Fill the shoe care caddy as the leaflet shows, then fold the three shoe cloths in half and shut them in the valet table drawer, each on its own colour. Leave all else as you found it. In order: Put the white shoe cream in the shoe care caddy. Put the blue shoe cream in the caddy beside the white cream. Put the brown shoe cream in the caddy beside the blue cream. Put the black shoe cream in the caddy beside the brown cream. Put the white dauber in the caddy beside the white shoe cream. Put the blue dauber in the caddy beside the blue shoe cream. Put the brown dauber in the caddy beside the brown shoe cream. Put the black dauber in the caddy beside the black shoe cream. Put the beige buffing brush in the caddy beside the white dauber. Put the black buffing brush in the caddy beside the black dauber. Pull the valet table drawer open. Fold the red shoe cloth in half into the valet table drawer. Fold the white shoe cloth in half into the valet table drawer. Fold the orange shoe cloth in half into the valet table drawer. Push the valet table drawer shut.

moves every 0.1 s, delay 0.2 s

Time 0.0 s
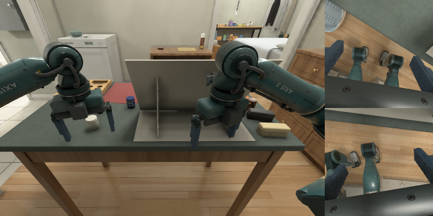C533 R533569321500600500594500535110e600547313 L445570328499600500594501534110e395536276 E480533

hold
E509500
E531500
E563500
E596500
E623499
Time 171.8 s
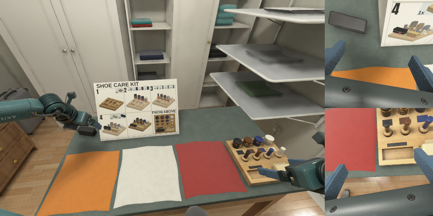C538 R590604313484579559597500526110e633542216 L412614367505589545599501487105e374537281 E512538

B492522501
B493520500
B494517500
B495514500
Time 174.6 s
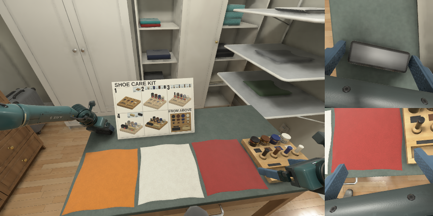C538 R590604313484579559597500526110e633542216 L416640388506589545599501485104e393547305 E512538

hold
L500500500500500500494
hold
L500500500500500500494
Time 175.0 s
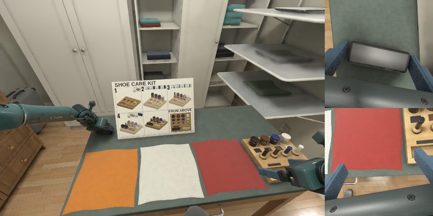C538 R590604313484579559597500526110e633542216 L416640388506589545599501485098e393547305 E512538

hold
L500500500500500500494
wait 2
L500491498
L499482495
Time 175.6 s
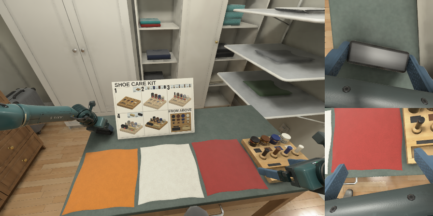C538 R590604313484579559597500526110e633542216 L416639388506589545599501485091e393547305 E512538

L498474488e485482488
L498470480
L500466474
L502466469
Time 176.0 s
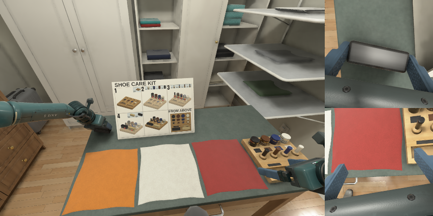C538 R590604313484579559597500526110e633542216 L416633385506589545599501485091e389543301 E512538

L511471466499499500500
L522478465499498500500
L534487468500497500500
L542495472500497500500
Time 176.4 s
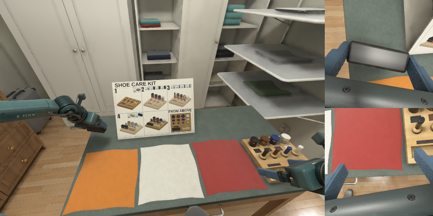C538 R590605313484579559597500526110e633542217 L417619372506589545599501485091e379537290 E512538

L545500475500497500500
L544501475499496500500e513499518
L544501476500496499500e517498522
L544501476500497500500
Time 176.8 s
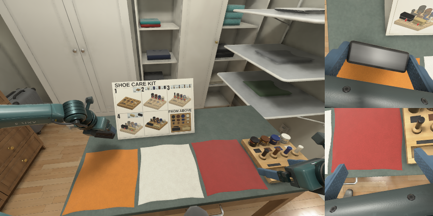C538 R590605313484579559597500526110e633542217 L434616360504589546599501490091e379537290 E512538

L544500475499497500500
L545499475499496499500
L545500475500496499500
L544501475500497500500
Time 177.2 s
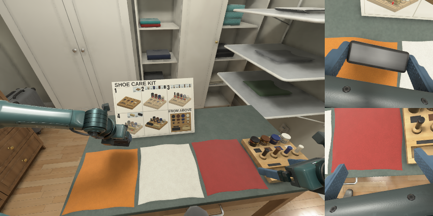C538 R590604313484579559597500526110e633542216 L453615349501589545600501496091e387537301 E512538

L544502475500497500500e543504529
L545502476500497500500
L545502475500496500500
L546502474500496500500
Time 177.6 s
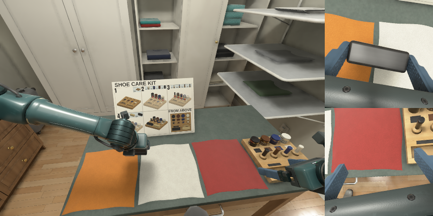C538 R590604313484579559597500526110e633542216 L473615338499589546600501501091e404539313 E512538

L546501475500497500500
L544501475499497500500
L541500476500497499500
L538499478500497499500
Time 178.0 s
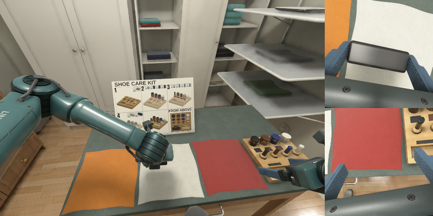C538 R590603313484579559597500526110e633542216 L493616327496589545600501507091e427543322 E512538

L531500482500497500500
L521501488
L511501493
hold
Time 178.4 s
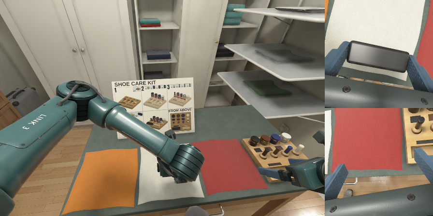C538 R590604313484579559597500526110e633542216 L509616318494589545599501512091e447547324 E512538

L500500500
hold
hold
B501498500
B502495500
